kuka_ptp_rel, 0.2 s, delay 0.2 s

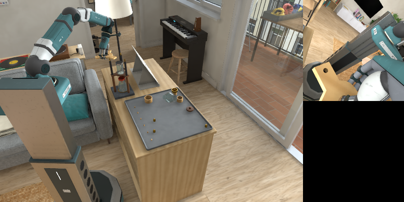R joints 23 56 63 101 168, 530 -204 417, 1 13 -99, -97 23 2, 20, tips 15 27 124, 22 63 125, 3 62 125. Torso joints 914. Base. Camera -854 -636 1094, 79 6 -62, 5 -100 -4

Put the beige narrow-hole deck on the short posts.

PTP_REL {A1 0.10, A2 -0.03, A3 0.05, A4 -0.03, A5 -0.10}
GRIP(5.1)
SET_base({forward 32.8, left 0.1, turn_left 0.20})
